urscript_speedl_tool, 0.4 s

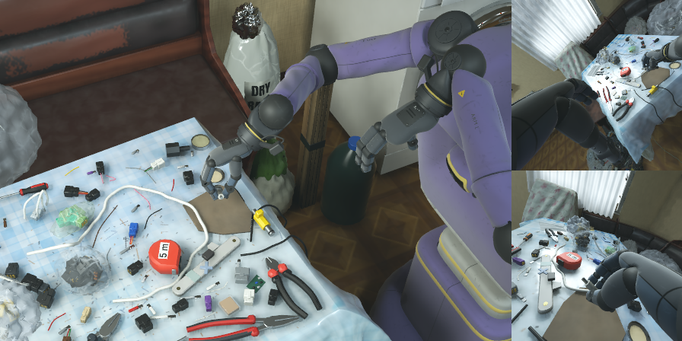R -22 1235 1062, -9 89 -44, -98 -15 -10, 6, tips 17 29 105, 26 51 106, 7 51 106. L 273 987 948, 0 100 0, 90 0 44, 83, tips 17 11 104, 26 -92 107, 7 -92 107. Camera 1315, 3 74 67, 100 -4 0

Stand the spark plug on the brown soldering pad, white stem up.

speedl(in_tool([-0.027, -0.004, -0.035, -0.18, 0.62, 0.25]), a=5) # right
rq_move(255) # right
set_thumb([0.000, 0.000, 0.000]) # right
set_index([0.000, 0.000, 0.000]) # right
set_middle([0.000, 0.000, 0.000]) # right
speedl(in_tool([0.000, 0.000, 0.000, 0.00, 0.00, 0.00]), a=5) # left
rq_move(0) # left
set_thumb([0.000, 0.000, 0.000]) # left
set_index([0.000, 0.000, 0.000]) # left
set_middle([0.000, 0.000, 0.000]) # left
